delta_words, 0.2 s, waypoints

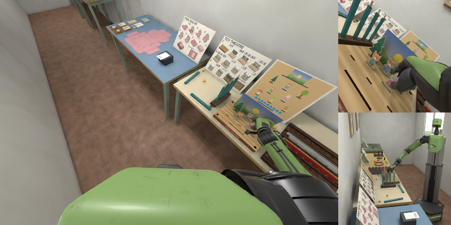R 545 678 296, 21 96 21, 48 -28 83, 18, tips 16 43 123, 21 78 126, 4 74 125, -9 33 67. Base. Camera 1563, 0 86 51, 100 0 0

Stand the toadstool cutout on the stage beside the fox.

R up 25 open 1t500500500i500500500m500500501r500500500 B500500500
